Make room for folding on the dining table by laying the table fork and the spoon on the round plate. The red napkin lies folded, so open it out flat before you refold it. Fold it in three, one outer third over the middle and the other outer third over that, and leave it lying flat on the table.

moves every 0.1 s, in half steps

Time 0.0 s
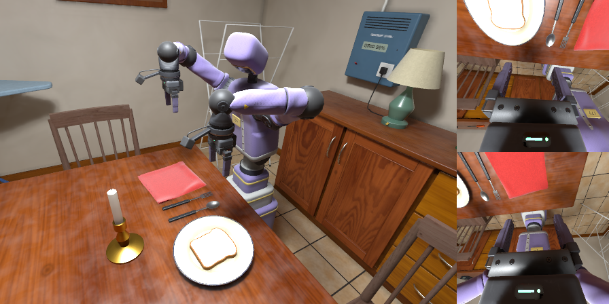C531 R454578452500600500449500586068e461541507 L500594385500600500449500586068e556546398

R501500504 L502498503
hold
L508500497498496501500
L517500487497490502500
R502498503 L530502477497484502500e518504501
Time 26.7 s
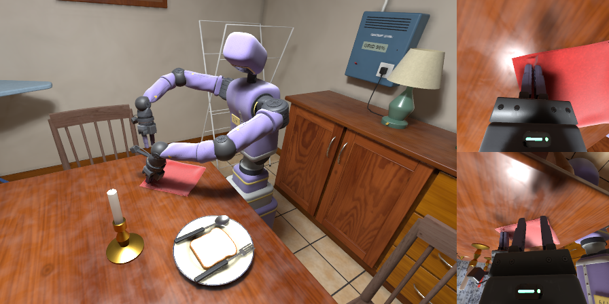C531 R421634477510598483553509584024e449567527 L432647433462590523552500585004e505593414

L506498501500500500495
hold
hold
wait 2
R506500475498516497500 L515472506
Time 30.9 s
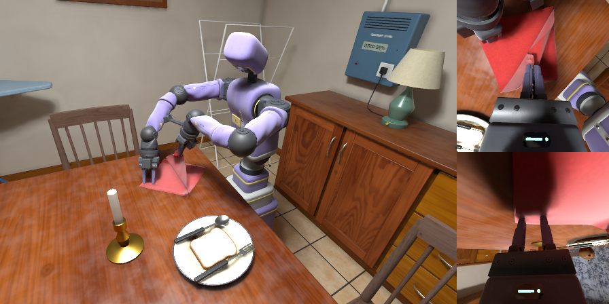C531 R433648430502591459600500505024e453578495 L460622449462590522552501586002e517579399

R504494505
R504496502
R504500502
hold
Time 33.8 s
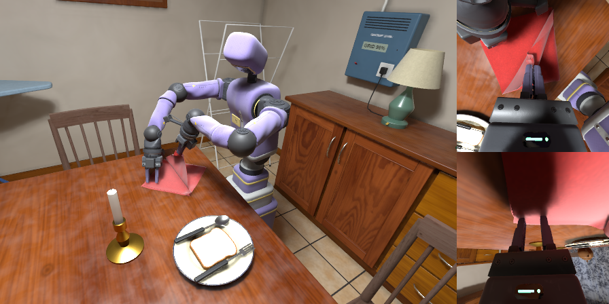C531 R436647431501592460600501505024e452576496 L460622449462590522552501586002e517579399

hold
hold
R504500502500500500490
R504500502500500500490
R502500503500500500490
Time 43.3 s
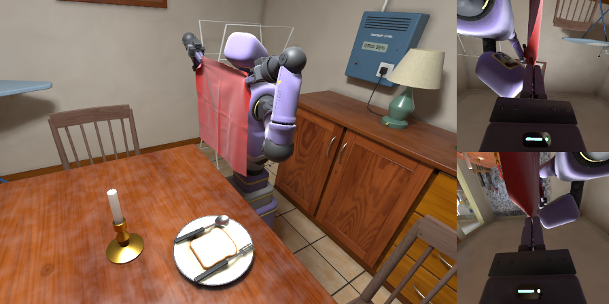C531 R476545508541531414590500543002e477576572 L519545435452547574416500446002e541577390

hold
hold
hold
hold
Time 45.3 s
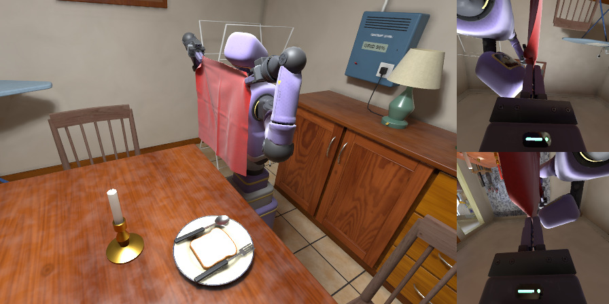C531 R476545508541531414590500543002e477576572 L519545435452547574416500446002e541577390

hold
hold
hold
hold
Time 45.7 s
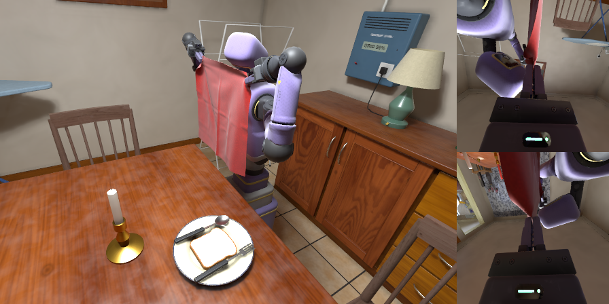C531 R476545508541531414590500543002e477576572 L519545435452547574416500446002e541577390

hold
hold
hold
hold
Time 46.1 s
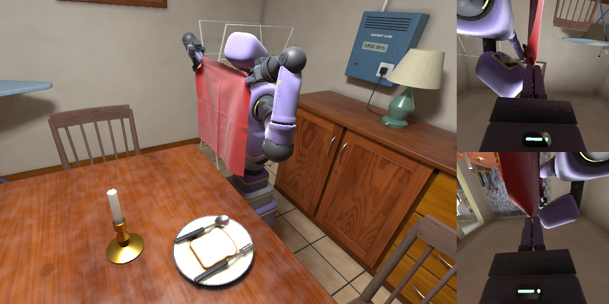C531 R476545508541531414590500543002e477576572 L519545435452547574416500446002e541577390

hold
hold
hold
hold
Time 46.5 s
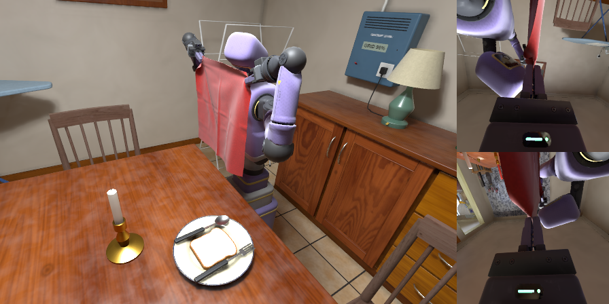C531 R476545508541531414590500543002e477576572 L519545435452547574416500446002e541577390

hold
hold
R505526504503500500500 L508524504505490494500
R510552507505500504500 L513548507511478484500
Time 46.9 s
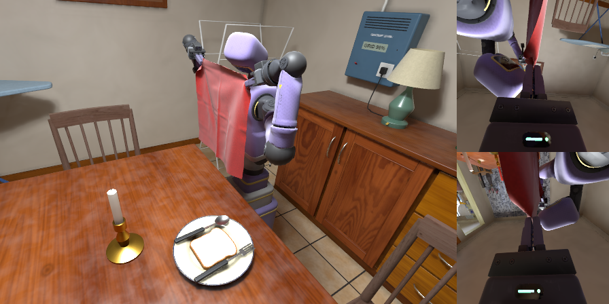C531 R476547508541532414590500543002e478578572 L519547435451546574417503444002e542579390

R510562507508500504500 L515556506513472480500
R502562503509500505500 L510554503513472480500
R480560490511506504500 L494552495511472484500
R457556477511514504500 L479548486507470487500
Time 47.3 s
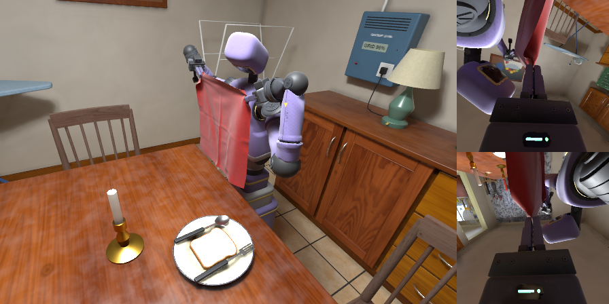C531 R474562507538538416591500540002e483584574 L519561435441547566435520427002e548591392

R442548467511518504500 L459542473504468489500
R435540462511520504500 L445536464500466493500
R431538460511522504500 L439534461498464494500
R431538460509522505500 L438534459500462493500e506520508
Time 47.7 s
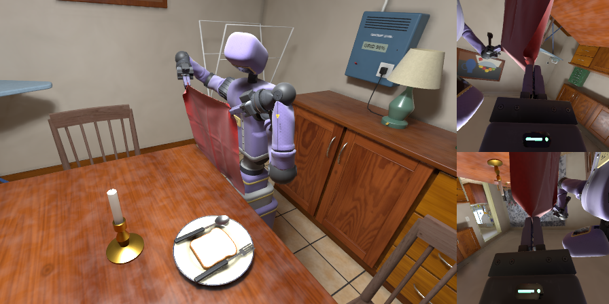C531 R459571498525545414596499527002e481581573 L506569428429550550456525414002e548599394

R432538461509522505500 L438534459500462493500
R434542463511522504500 L438536459496464495500
R429550461510526503500 L438538459492468496500
R428556459511530501500 L438542459488474497500
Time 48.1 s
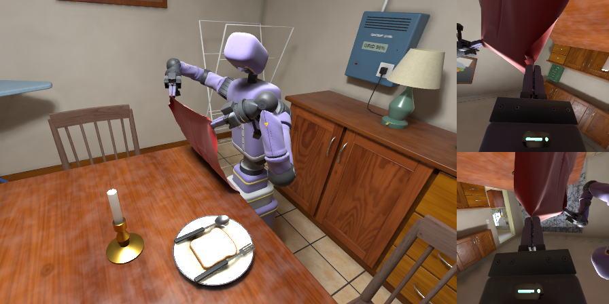C531 R444581489510552415599499511002e475576570 L491578419422555531479524405002e549603396

R428560459511532501500 L438550459477482500500
R431562463512532503500 L438554459468492502500
R435562464514532502500 L442554461466496501500
R439560466511530501500e464478462 L444550463467496503500e539468485
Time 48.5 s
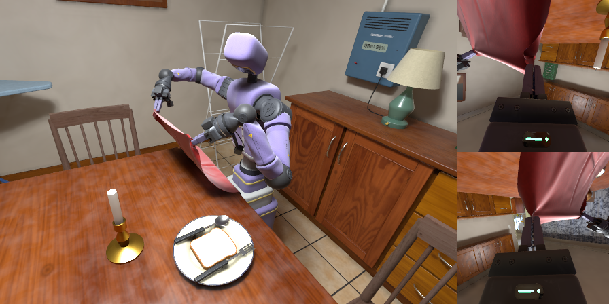C531 R429595480492559420599498489002e467572564 L477590411421559515484503401002e547607398

R439562466511530501500 L442552464465498504500e569418465
R438564465511532501500 L444558460462498504500e541412468
R438566465510530500500 L444562457464498502500e501434479
R440566468507528500500 L445562459466500501500e479456486
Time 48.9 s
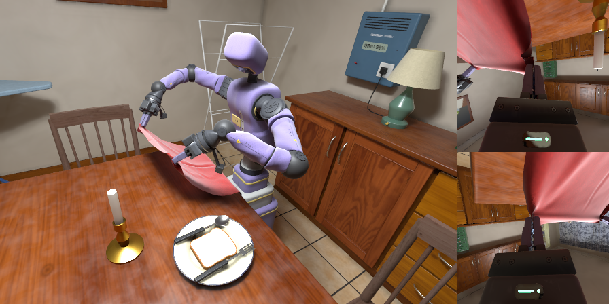C531 R415609472476565428595499468002e459568554 L463604403420560498485477404002e555591392

R448560472506524501500 L452554467470506500500e469456489
R460550478504520502500 L460546475474512500500e464446490
R465546481503518500500e477514450 L467542477479514499500e461440492
R460552478503520500500e474528444 L466548476479516496500e448440497
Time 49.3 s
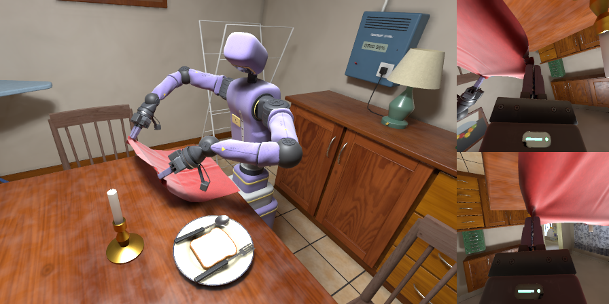C531 R405621466466567434589499454002e453568543 L454615397420560495476461411002e548581390

R452562471503522500500e475528428 L458556469475518494500e428442505
R448568469502524499500e478534419 L453562465471520495500e413458514
R447568467503526500500e485548415 L452562464470522493500e407474526
R448566469504526499500 L453562465470522493500e401490536
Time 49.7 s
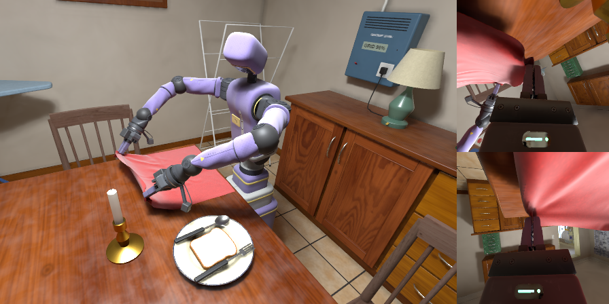C531 R393636459456569442580500439002e448576527 L442630390423563495461446425002e531572393

R450566471504524499500 L453562465469520496500
R468548482503518500500 L453560465469520496500e399530555
R492520493 L453556468471522495500e411560561
R504502502 L468536482479516496500e445562547
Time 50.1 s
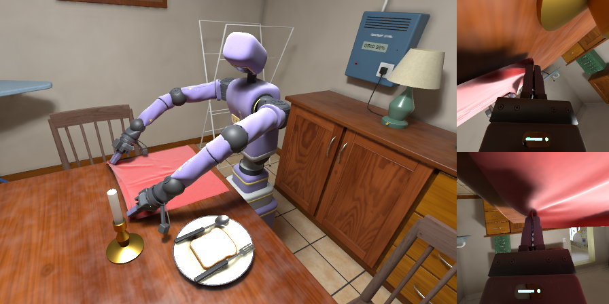C531 R386644455451570448573500432002e449586514 L431644383424565495448435445002e512579403

L494514495490506497500
hold
L507494500
hold
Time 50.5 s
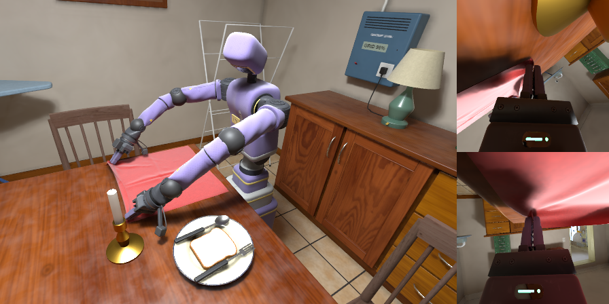C531 R387644455451570448573500432002e449586514 L430645382424565494447434447002e510582405

hold
hold
L510496503
hold
L508496504
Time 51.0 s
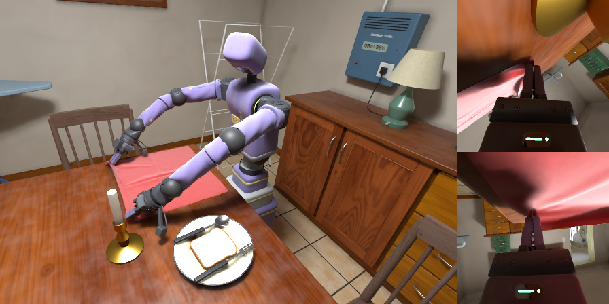C531 R387644455451570448573500432002e449586514 L431644382424565494447434447002e510582405

hold
hold
hold
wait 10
R507496502500500500518 L505498504500500500514
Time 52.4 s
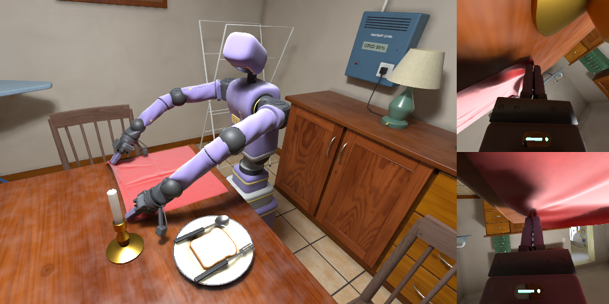C531 R387644455451570448573500432002e449586514 L431644382424565494447434447002e510581405

hold
hold
hold
hold
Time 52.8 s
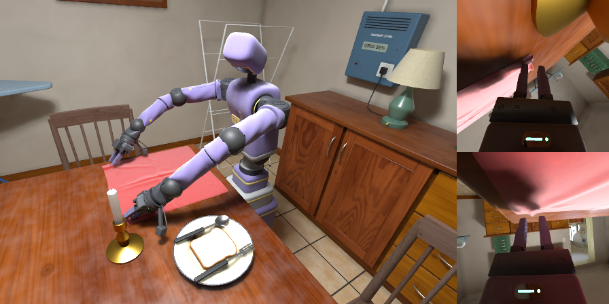C531 R386644455451570448573500432020e449587514 L431644382424565494447434447016e510581405

hold
hold
R533466517505490496500 L488500497495490504500
R557440534511478491500 L470500490492480506500
R563452540514472492500 L463498491492476509500
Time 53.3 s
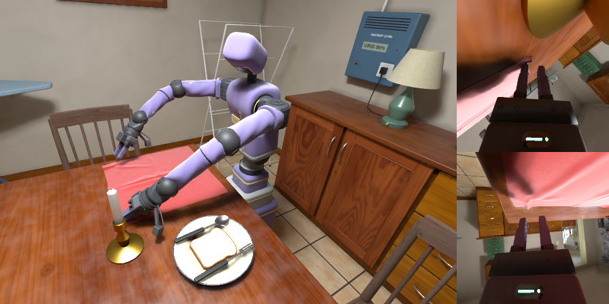C531 R393636460459574447580501440020e448579522 L426645380423562485454430445016e507584408

R560476535515470493500 L467494493493478508500
R549490528514476495500 L488480501499488506500
R539496521510480497500 L513464513504498502500
R536498518509482498500 L524456514506502501500
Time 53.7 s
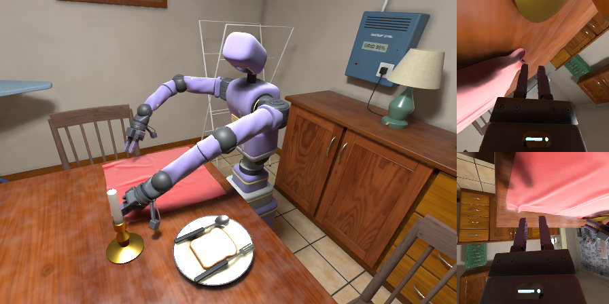C531 R402635465471580448589503455020e449575531 L423640381423560480460430441016e505584411

R537498519509484498500 L528458516508504501500
R546498527510480497500 L545470526515508493500
R555498536515472496500 L565482536523512484500
R561496539515470496500 L577488541527514482500
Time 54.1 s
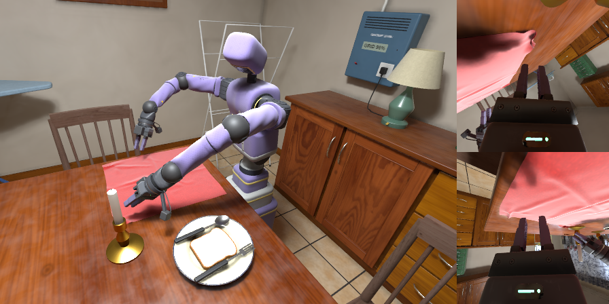C531 R412635471481585451596505471020e451574538 L433634387426567493452440436016e512571403

R562498538515470496500 L583492542527514479500
R561498539516468495500 L583496542527514479500
R561500539518468497500 L583496542524514479500
R561500539518470497500 L584498544518514474500
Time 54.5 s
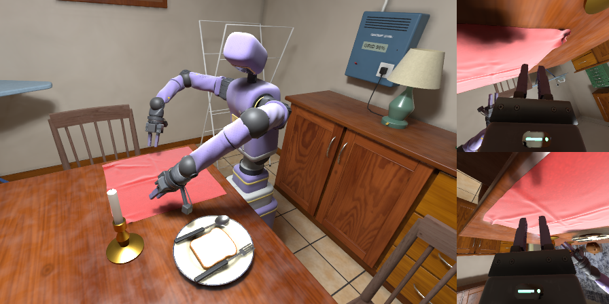C531 R425635480494591458600505495020e454573546 L451633397437577514438461432016e524563397

R559498540516470495500 L588500546510514470500
R559500540516468495500e508492517 L589504547503512468500
R562502541516468495500 L592508548502512466500e540494489
R566508543516470498500 L594510546500514464500e537506489
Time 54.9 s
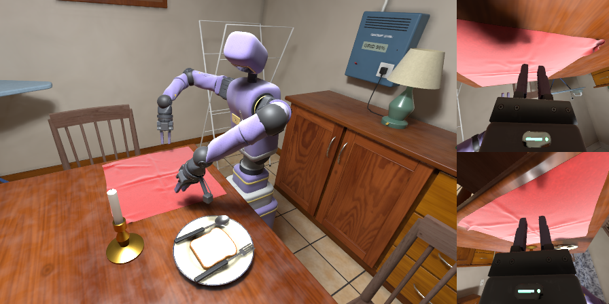C531 R438635489505595469598501518020e457572552 L470634407458588521424479438016e534558394

R571512546514470502500 L592508548499514466500e534506492
R575514548512468503500 L591510549497512470500e528504494
R576518550512468503500 L592514550495508474503e528510494
R576520550512468503500 L590518552493506478500e525516493
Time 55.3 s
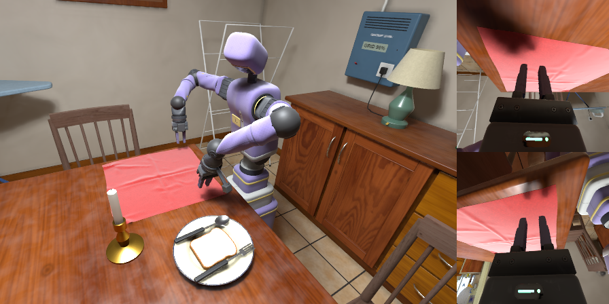C531 R454639499508598480591501541020e463575559 L489636418478595521417493445019e543559393

R571518546512470503500 L590522552491506479500e524526492
R545510529508482501500 L590524552493506480500e525538490
L582522548492506483500e521544491
R503502500502498499500 L552514528494504489500
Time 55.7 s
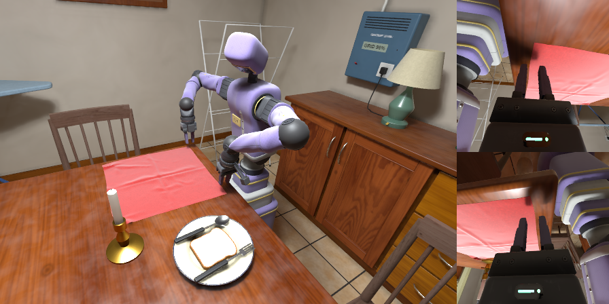C531 R461641504509598485586500551020e466576563 L505640428489598516414499449019e549566391

hold
hold
hold
hold
hold
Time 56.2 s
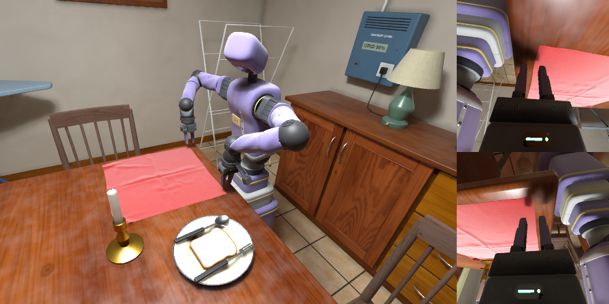C531 R461641503509598485586500551020e466576563 L507641429491598516414500449019e550567390

L500502500
hold
L500502500
hold
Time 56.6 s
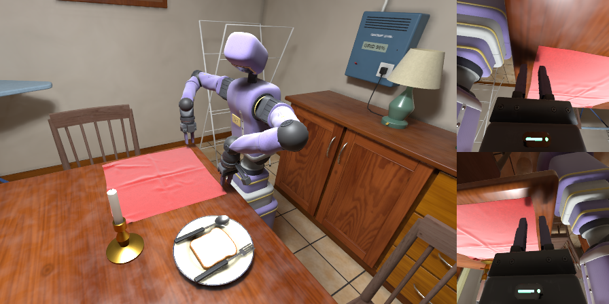C531 R461641503509598485586500551020e466576563 L507642429492598516414501449019e549567390

hold
L503498500
R498508497 L498508497
R490530490e481510479 L481526489e479520496
R487540490 L477534487
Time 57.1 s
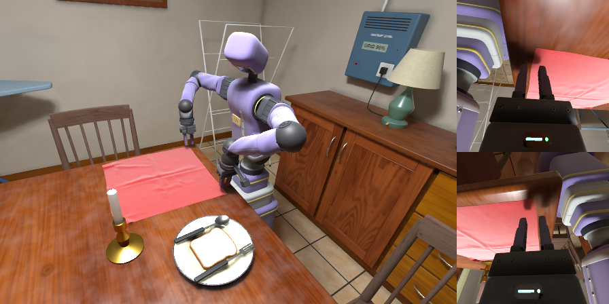C531 R460644502509598485586500551020e464577561 L505644427492598516414501449019e547569390

R494530495e486506485 L487528493e486528498
R500516500 L499518498e499522498
R504506502
hold
